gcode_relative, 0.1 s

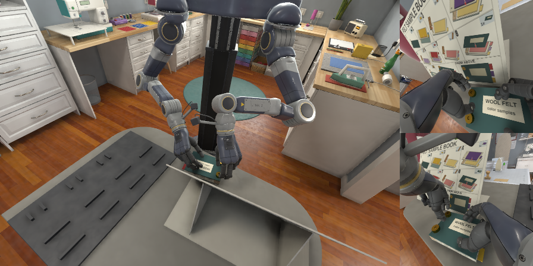R 447 -23 42, 14 69 -71, 99 -8 12, 45, tips 16 17 124, 24 77 125, 6 77 125, -10 40 66, -21 39 59. L 487 58 57, 1 -1 -100, -93 -37 0, 36, tips 15 -21 124, 24 -72 125, 6 -72 125, -10 -40 66, -22 -39 60. Base. Camera 883 -4 597, -73 -5 -69, -13 99 7

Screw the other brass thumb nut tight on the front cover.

T1 G91 G1 X0.0 Y0.0 Z0.0 A0.0 B0.0 C0.0 S55.0
T2 G91 G1 X0.0 Y0.0 Z0.0 A0.0 B0.0 C0.0 S36.5
